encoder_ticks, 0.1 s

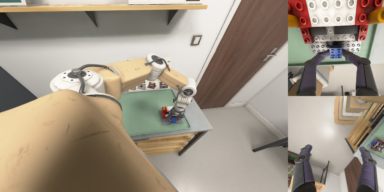R joints 149 27 -103 114 -83 54 85, 283 -201 456, 0 0 -100, 0 100 0, 126, tips 0 -74 146, 0 74 147. L joints 80 24 -110 73 -65 -3 -66, 426 255 42, -1 1 -100, 89 -45 -1, 27, tips 0 22 145, 0 -22 146. Torso joints 603. Base. Head 58 46. Camera 60 68 654, 37 59 -72, 84 -54 0
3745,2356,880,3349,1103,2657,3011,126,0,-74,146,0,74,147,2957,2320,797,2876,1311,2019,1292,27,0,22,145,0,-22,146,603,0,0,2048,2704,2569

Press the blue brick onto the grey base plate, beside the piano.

3745,2356,880,3349,1103,2657,3011,126,0,-74,146,0,74,147,2956,2322,797,2878,1313,2018,1291,12,0,14,143,0,-10,143,603,0,0,2048,2704,2569
